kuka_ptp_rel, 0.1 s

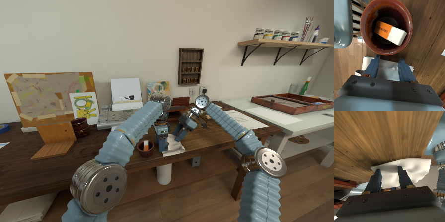R joints 51 47 99 74 -37 95 -51, 520 -218 29, 4 60 -80, -100 7 0, 45. L joints -42 53 8 38 -22 105 -44, 496 -124 13, 0 3 -100, 100 2 0, 51. Torso joints 250. Camera 61 -29 390, 88 -26 -40, -29 -96 0

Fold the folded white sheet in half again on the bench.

L: GRIP(51.0)
